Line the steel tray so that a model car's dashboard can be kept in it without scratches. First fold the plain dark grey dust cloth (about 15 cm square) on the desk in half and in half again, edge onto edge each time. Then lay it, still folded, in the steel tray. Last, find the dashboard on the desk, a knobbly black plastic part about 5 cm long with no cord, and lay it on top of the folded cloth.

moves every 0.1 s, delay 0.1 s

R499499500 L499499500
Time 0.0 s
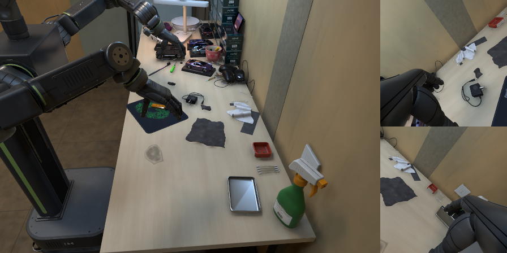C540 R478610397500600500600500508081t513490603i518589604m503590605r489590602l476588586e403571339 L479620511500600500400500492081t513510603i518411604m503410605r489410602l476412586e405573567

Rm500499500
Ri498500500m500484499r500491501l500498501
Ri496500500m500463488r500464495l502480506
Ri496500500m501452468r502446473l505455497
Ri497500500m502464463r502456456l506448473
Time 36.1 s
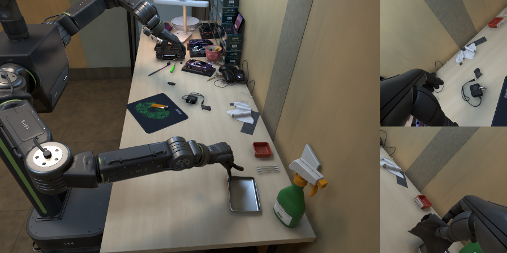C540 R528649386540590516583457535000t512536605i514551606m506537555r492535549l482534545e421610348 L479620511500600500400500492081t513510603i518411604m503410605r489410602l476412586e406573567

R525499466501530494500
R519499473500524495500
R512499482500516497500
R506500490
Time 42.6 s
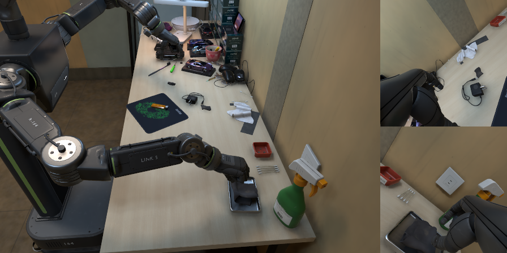C540 R535651373531595500595469498014t512521605i513558605m506537562r492534555l482532550e427612354 L479621512500600500401500489046t513502603i513422603m505463562r492466556l482467550e405573567

L491529520500475500500t500490491i500509492e502499498
L490534524500470500500t500491498i501508499m500500499r500500499e503496496
L489537526500468500500t500501500i500500499m499500500r499500500e506495493
L489538528501467500500t500497499i500503499m499500500e509496491
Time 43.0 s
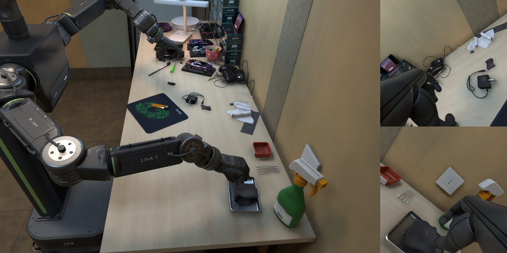C540 R535651373531595500595469498014t512521605i513558605m506537562r492534555l482532550e427612354 L476630518500600499407499464027t513488592i513434592m505463562r492466555l482467550e406573567

L489538528501466500500t500500498i500499499m500500501e511496489
L489538528501466500500e513497488
L489537527501467499500e515498486
L490534525501469499500e514502489
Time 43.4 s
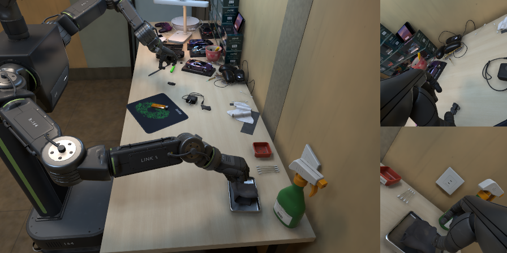C540 R535651373531595500595469498014t512521605i513558605m506537562r492534555l482532550e427612354 L473642527500600500426499432025t513487591i513435591m505463563r491466555l482467550e408572565

L491529521500473500500e513505490
L493523517500479500500e511503490
L495516512500485500500e509498490
L497509507500491500500
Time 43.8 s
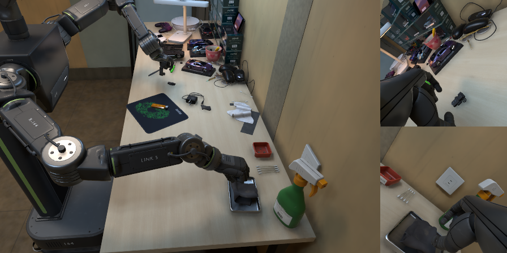C540 R535651373531595500595469498014t512521605i513558605m506537562r492534555l482532550e427612354 L470653534500600500452500413025t513487590i514434591m505463563r491466555l482467550e412573562

L498504504
hold
hold
hold
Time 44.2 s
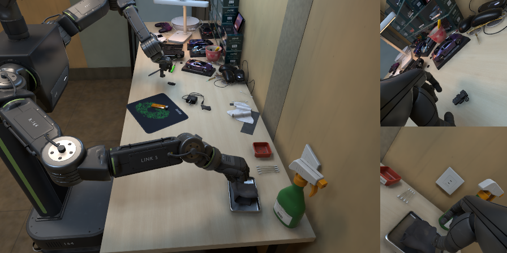C540 R535651373531595500595469498014t512521605i513558605m506537562r492534555l482532550e427612354 L470655536500600500459500409025t513487590i514434591m505463563r491466555l482467550e413572560

hold
hold
L498499500
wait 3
L501503502
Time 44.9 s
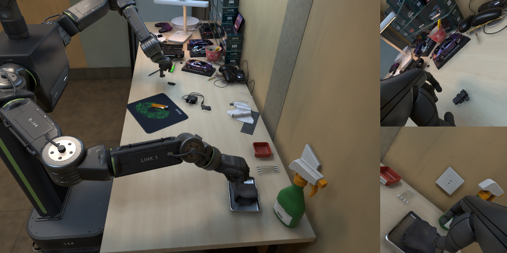C540 R535651373531595500595469498014t512521605i513558605m506537562r492534555l482532550e427612354 L469655536500600500459500409025t513487590i514434591m505463563r491466555l482467550e413572560

L503508504
L507517507
L510524509
L510528509
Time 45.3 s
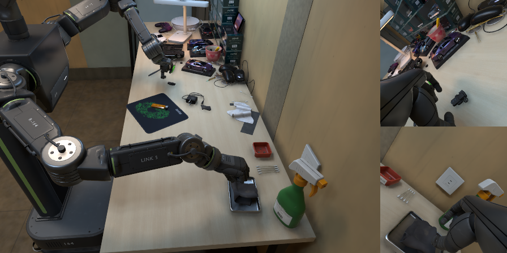C540 R535651373531595500595469498014t512521605i513558605m506537562r492534555l482532550e427612354 L471659537500600500459500409025t513487590i514434591m505463563r491466555l482467550e414573560

L508528508
L504525505500501499500e510513494
L501520503e508509494
L500515501e507506494
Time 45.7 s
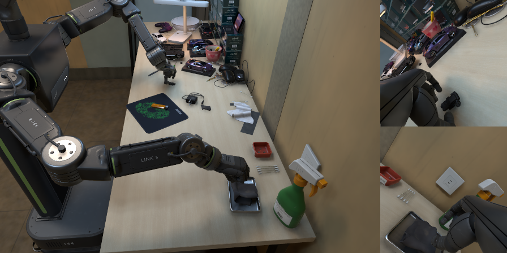C540 R535651373531595500595469498014t512521605i513558605m506537562r492534555l482532550e427612354 L474668539500600500458500409025t513487590i514434591m505463563r491466555l482467550e417579559

L499510500e505506496
L500505500500500500500e503505498
hold
hold
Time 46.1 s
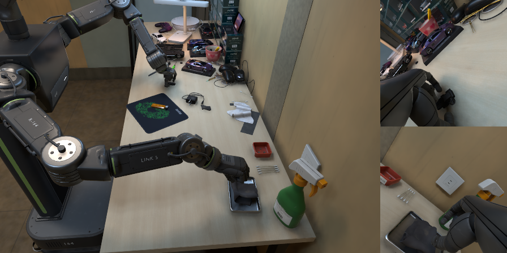C540 R535651373531595500595469498014t512521605i513558605m506537562r492534555l482532550e427612354 L474671539500600500458500409025t513487590i514434591m505463563r491466555l482467550e419580558

hold
Lt500498500i500503500
Lt501495500i500505500
hold
Li501505500
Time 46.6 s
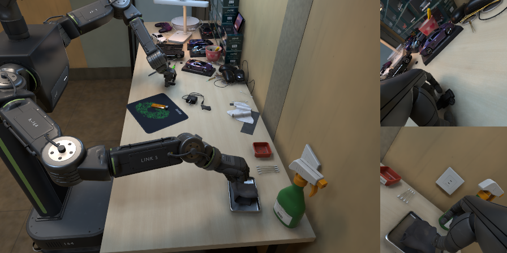C540 R535651373531595500595469498014t512521605i513558605m506537562r492534555l482532550e427612354 L474671539500600500458500409021t513484590i514438591m505463563r491466555l482467550e419581558

Li500505500
Lt500499500i501505500
Lt500497500i500505500
Lt500496500i500505500
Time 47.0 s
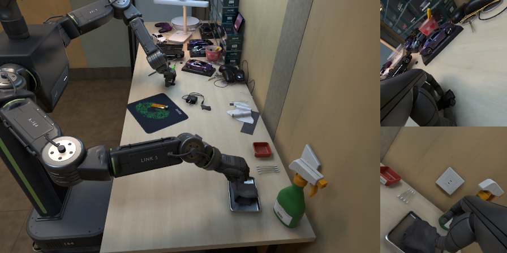C540 R535651373531595500595469498014t512521605i513558605m506537562r492534555l482532550e427612354 L474671539500600500458500409015t514481590i514443591m505463563r491466555l482467550e419581558

Li500505500
Lt501496500i501505500
Lt501497500i501505500
Lt500499499i500502499m500500499
Lt500496498i501504497m500500497r500500498l500500499
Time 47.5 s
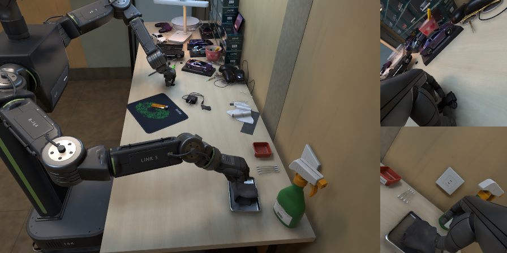C540 R535651373531595500595469498014t512521605i513558605m506537562r492534555l482532550e427612354 L474671539500600500458500409010t514478591i515448592m505463563r491466555l482467550e419581558

R499499501 Lt500493497i501506496l500500498
Lt500494497m500500497r500500497
Lm500500497l501500498
Lr500500498l501499498
Lm500500497r500500498
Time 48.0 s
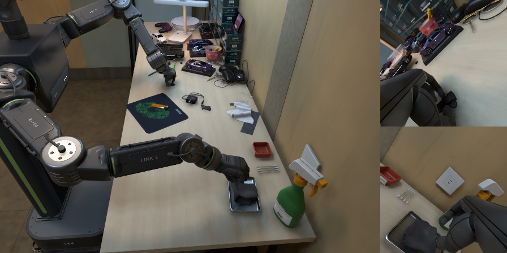C540 R535651373531595500595469498014t512521605i513558605m506537562r492534555l482532550e427612354 L474671539500600500458500409010t514477591i515447592m505463559r491467553l482467548e419581558

hold
Lm500500497r500500498l500500498
hold
L499498500
L499496500m500499498r500499498l500500498
L499489499500501500500
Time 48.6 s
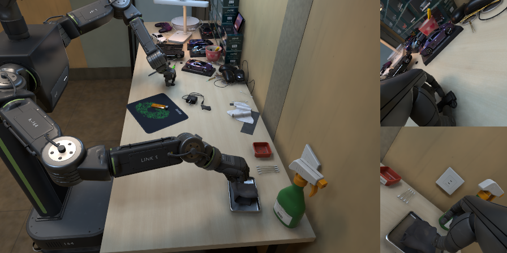C540 R535651373531595500595469498014t512521605i513558605m506537562r492534555l482532550e427612354 L474671539500600500458500409010t514477591i515447592m505463555r492467550l482466545e419581558

L500480496500503500500
L502472490500506500500
L504466481500509500500r500499499l500499500
L507468471500513500500
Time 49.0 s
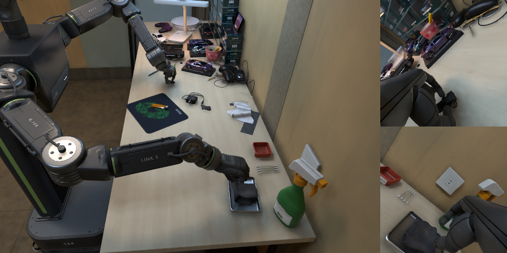C540 R535651373531595500595469498014t512521605i513558605m506537562r492534555l482532550e427612354 L474666538500600500455500411010t514477591i515447592m505462553r492466548l482466543e417578559

L509474461500517500500e507484484
L512483452500520500500e513488478
L513491446500523500500e517493474
L514495442500524500500e519497471
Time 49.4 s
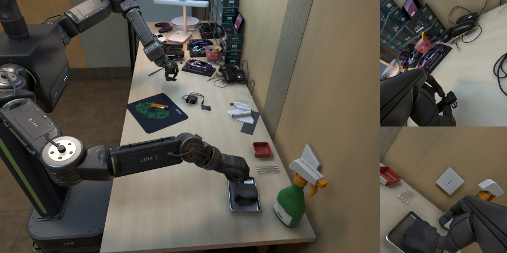C540 R535651373531595500595469498014t512521605i513558605m506537562r492534555l482532550e427612354 L477657527500600500441500419010t514477591i515447592m505462553r492465548l482465543e419573555

L514497441500524500500e519500470
L514497440499524500500e519501468
L514498440499524499500e517504471
L514498440499525499500e516512477
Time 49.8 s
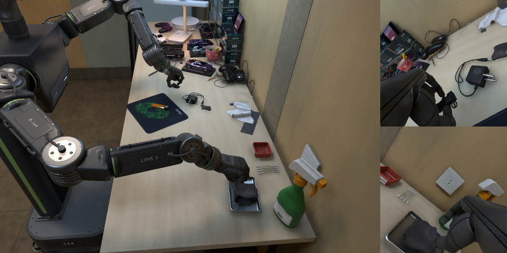C540 R535651373531595500595469498014t512521605i513558605m506537562r492534555l482532550e427612354 L482656508499600501422500438010t514477591i515447592m505462553r492465547l482465543e425572545

L514498441499525499500
L514499441499524500500
L515500440499523500500
L515502439499522500500
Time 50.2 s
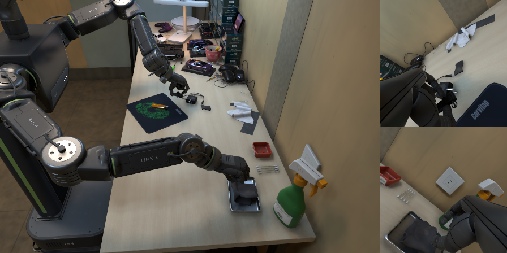C540 R535651373531595499595469498014t512521605i513558605m506537562r492534555l482532550e427612354 L488656488500600501408500462010t514477591i515447592m505462553r492465548l482465543e430575537

L515505437499521499500e516525465
L516508436499520499500e516536465
L516511435499519499500e514538461
L516514439499517499500
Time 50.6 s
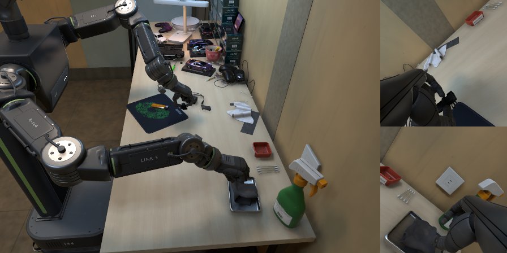C540 R535651373531595500595469498014t512521605i513558605m506537562r492534555l482532550e427612354 L493657468499600500401500485010t514477591i515447592m505462553r492465547l482465543e435582525

L514518445499514499500
L511520457499511499500
L507523470
L504523483
